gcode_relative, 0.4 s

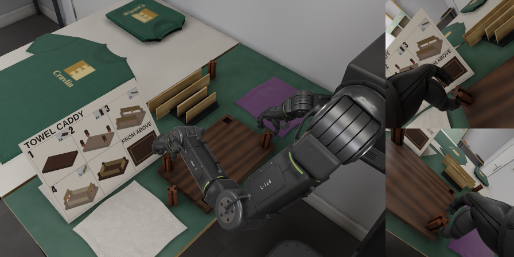R 383 -110 110, -5 0 -100, 100 1 -5, 39, tips 13 14 104, 19 66 105, 6 65 105, -9 34 55, -18 33 48. L 556 211 112, 3 -2 -100, -100 -6 -3, 39, tips 12 -13 104, 20 -65 105, 6 -65 105, -9 -34 55, -18 -33 50. Base. Camera -56 718 1106, 47 -48 -74, -71 -70 0

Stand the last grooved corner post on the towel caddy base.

T1 G91 G1 X-0.3 Y-0.5 Z16.5 A0.0 B0.0 C0.0 S39.2
T1 M100 (little) -0.3 0.0 0.9
T2 G91 G1 X0.1 Y-0.1 Z15.5 A0.0 B0.0 C0.0 S39.3
